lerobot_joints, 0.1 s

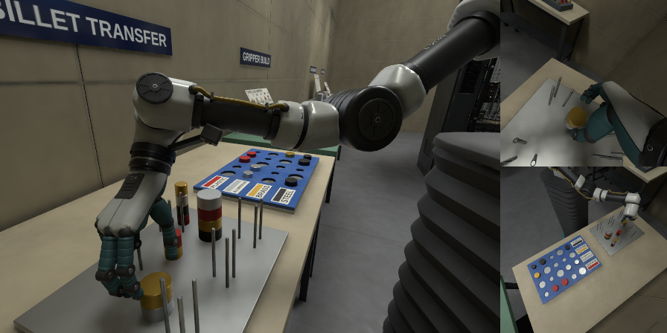R joints 48 -11 52 29 -88 -52, 582 -15 78, -18 8 -98, 42 91 0, 63, tips 15 8 124, 24 85 126, 6 86 125, -10 40 66, -22 39 60. Torso joints 457. Base. Camera 463 276 339, -5 -94 -34, -100 4 3
{"j1.pos": 47.7, "j2.pos": -10.6, "j3.pos": 51.9, "j4.pos": 29.1, "j5.pos": -87.6, "j6.pos": -52.0, "grip.pos": 65, "thumb_x.pos": 14.5, "thumb_y.pos": 7.8, "thumb_z.pos": 124.3, "index_x.pos": 23.6, "index_y.pos": 85.3, "index_z.pos": 125.6, "middle_x.pos": 6.4, "middle_y.pos": 85.6, "middle_z.pos": 125.3, "ring_x.pos": -9.9, "ring_y.pos": 39.8, "ring_z.pos": 65.7, "little_x.pos": -21.5, "little_y.pos": 38.8, "little_z.pos": 59.8, "t1.pos": 457.0, "forward.pos": 0.0, "left.pos": 0.0, "turn_left.pos": 0.0}

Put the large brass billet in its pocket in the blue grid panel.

{"j1.pos": 47.3, "j2.pos": -10.5, "j3.pos": 52.0, "j4.pos": 29.1, "j5.pos": -87.1, "j6.pos": -52.3, "grip.pos": 65, "thumb_x.pos": 14.6, "thumb_y.pos": 7.9, "thumb_z.pos": 124.3, "index_x.pos": 23.6, "index_y.pos": 85.1, "index_z.pos": 125.6, "middle_x.pos": 6.3, "middle_y.pos": 86.4, "middle_z.pos": 125.2, "ring_x.pos": -9.9, "ring_y.pos": 39.8, "ring_z.pos": 65.6, "little_x.pos": -21.3, "little_y.pos": 38.7, "little_z.pos": 59.9, "t1.pos": 457.0, "forward.pos": 0.0, "left.pos": 0.1, "turn_left.pos": 0.0}
